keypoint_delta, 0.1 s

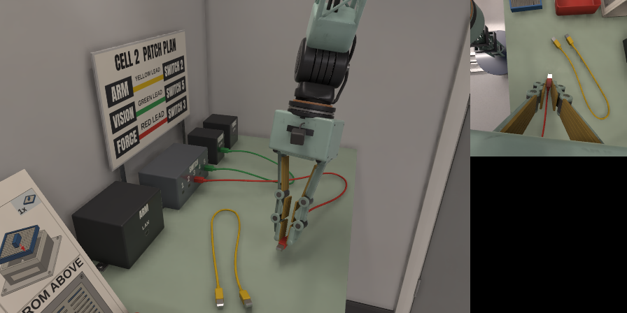R 105 459 608, -16 95 -26, -85 0 53, 14. Base. Camera 525, 0 43 90, 100 0 0

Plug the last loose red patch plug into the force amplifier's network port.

R500498501496499500504499496 B500500500
